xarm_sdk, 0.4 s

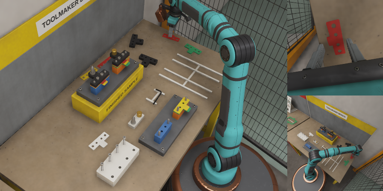R 568 -493 40, 0 0 -100, -1 100 0, 53. Camera 147 1043 1292, 22 -62 -76, -91 -41 7
arm.set_servo_cartesian([567.6, -493.1, 39.7, 179.9, 0.2, -179.7])
arm.set_gripper_position(410)

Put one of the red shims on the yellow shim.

arm.set_servo_cartesian([564.9, -491.5, 21.0, 179.9, 0.3, -179.7])
